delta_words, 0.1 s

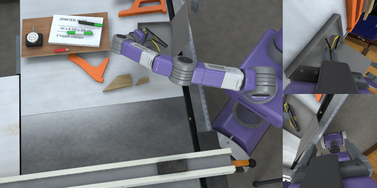R 229 1386 1012, 0 100 0, 61 0 79, 94. L 6 1546 927, 55 65 52, 43 -76 49, 8. Camera 1588, -2 92 39, 100 2 0

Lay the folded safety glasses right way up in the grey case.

R right 0 L down 5 away 1 tipaway 1 tipright 1 close 3
